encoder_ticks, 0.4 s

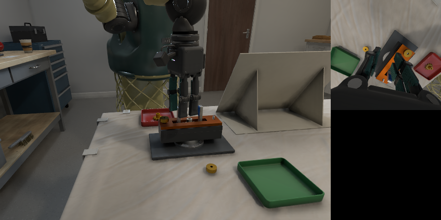R joints 126 41 38 104 -68 -60 -40, 739 -275 154, -1 0 -100, -100 9 1, 38. Torso joints 592. Base. Camera 1127 -552 334, -80 46 -37, 51 86 -1
3480,2516,2476,3234,1280,1363,1593,38,592,0,0,2048

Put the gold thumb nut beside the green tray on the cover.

3414,2483,2523,3145,1287,1349,1381,38,592,0,0,2048
